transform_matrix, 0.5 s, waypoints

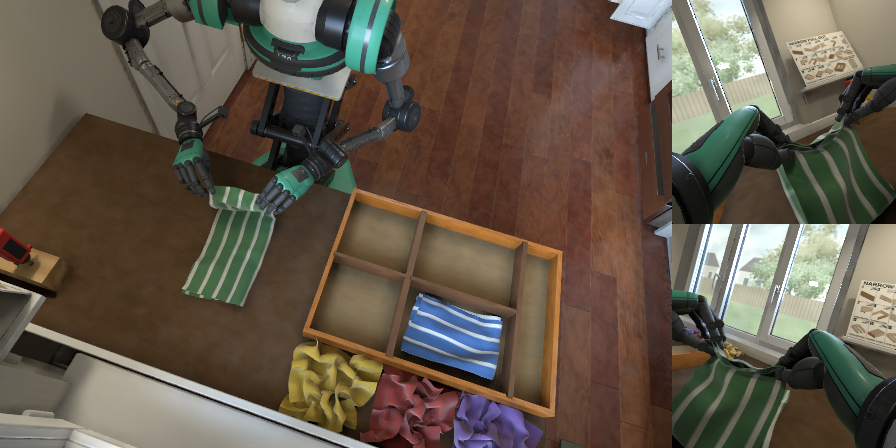R 506 -65 882, 54 59 -60, 67 13 73, 0, tips 14 41 125, 21 53 126, 3 49 125, -12 47 122, -27 49 109. L 496 69 882, 58 -53 -62, -68 11 -73, 0, tips 15 -35 126, 21 -49 125, 4 -49 126, -13 -47 122, -28 -48 110. Base. Camera 964 345 1764, -47 -8 -88, -30 95 7
right matrix: -0.505 0.674 0.539 0.506 0.798 0.126 0.590 -0.065 0.329 0.728 -0.602 0.882; gripper: 0.000; thumb: 0.014 0.041 0.125; index: 0.021 0.053 0.126; middle: 0.003 0.049 0.125; ring: -0.012 0.047 0.122; little: -0.027 0.049 0.109
left matrix: -0.457 -0.678 0.575 0.496 -0.839 0.114 -0.532 0.069 0.296 -0.726 -0.621 0.882; gripper: 0.000; thumb: 0.015 -0.035 0.126; index: 0.021 -0.049 0.125; middle: 0.004 -0.049 0.126; ring: -0.013 -0.047 0.122; little: -0.028 -0.048 0.110
base: 0.000 0.000 0.000

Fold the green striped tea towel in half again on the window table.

right matrix: -0.505 0.675 0.538 0.506 0.798 0.126 0.590 -0.065 0.330 0.727 -0.602 0.882; thumb: 0.019 0.073 0.111; index: 0.019 0.031 0.117; middle: 0.004 0.042 0.121; little: -0.028 0.050 0.109
left matrix: -0.457 -0.679 0.575 0.496 -0.839 0.114 -0.532 0.069 0.296 -0.725 -0.622 0.882; thumb: 0.016 -0.054 0.119; index: 0.020 -0.040 0.121; middle: 0.005 -0.043 0.123
base: 0.062 0.000 -0.002
